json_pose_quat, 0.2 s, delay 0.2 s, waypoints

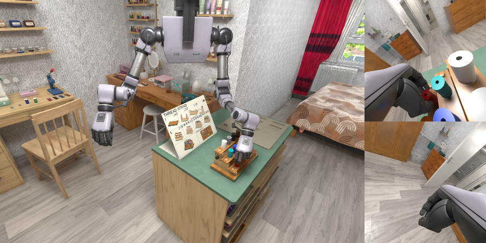R 530 -409 1007, 0 0 -100, 99 -14 0, 3, tips 15 37 125, 21 56 125, 5 55 125, -12 57 122, -30 57 109. L 519 225 838, 1 -2 -100, -86 51 -2, 25, tips 15 -26 125, 22 -66 125, 5 -66 126, -11 -40 64, -27 -38 57. Base. Camera 1251 -177 1510, -86 11 -49, 12 99 2
{"right": {"position": [0.530, -0.409, 1.007], "rotation": [0.002, -0.754, -0.657, 0.000], "gripper": 0.003, "thumb": [0.015, 0.037, 0.125], "index": [0.021, 0.056, 0.125], "middle": [0.005, 0.055, 0.125], "ring": [-0.012, 0.057, 0.122], "little": [-0.030, 0.057, 0.109]}, "left": {"position": [0.519, 0.225, 0.838], "rotation": [0.001, 0.495, -0.869, 0.012], "gripper": 0.025, "thumb": [0.015, -0.026, 0.125], "index": [0.022, -0.066, 0.125], "middle": [0.005, -0.066, 0.126], "ring": [-0.011, -0.040, 0.064], "little": [-0.027, -0.038, 0.057]}, "base": [0.000, 0.000, 0.000]}

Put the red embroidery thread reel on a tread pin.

{"right": {"position": [0.529, -0.409, 1.007], "gripper": 0.004, "thumb": [0.015, 0.038, 0.124], "index": [0.021, 0.056, 0.126], "middle": [0.005, 0.056, 0.125], "little": [-0.030, 0.058, 0.109]}, "left": {"position": [0.519, 0.225, 0.839], "gripper": 0.035, "thumb": [0.015, -0.022, 0.125], "index": [0.023, -0.071, 0.126], "middle": [0.005, -0.072, 0.126], "ring": [-0.011, -0.040, 0.065], "little": [-0.027, -0.038, 0.058]}}
